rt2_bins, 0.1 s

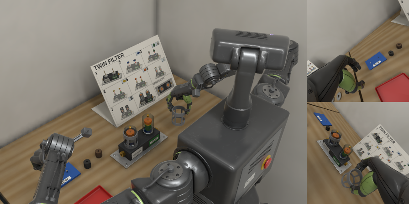R 389 -245 974, 0 0 -100, 94 35 0, 50, tips 16 13 124, 24 78 126, 6 77 125, -10 42 56, -22 42 51. L 443 315 1024, 0 0 -100, -100 1 0, 35, tips 15 -22 124, 24 -72 125, 7 -72 126, -10 -40 66, -21 -39 60. Base. Camera -261 610 1862, 53 -57 -62, -73 -69 1

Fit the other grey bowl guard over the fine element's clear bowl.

0 134 137 141 128 128 128 164 128 128 128 128 128 128 128 128 128 128 128 128 128 128 128 128 128 128 128 128 128 160 128 128 128 128 128 128 128 128 128 128 128 128 128 128 128 128 128 128
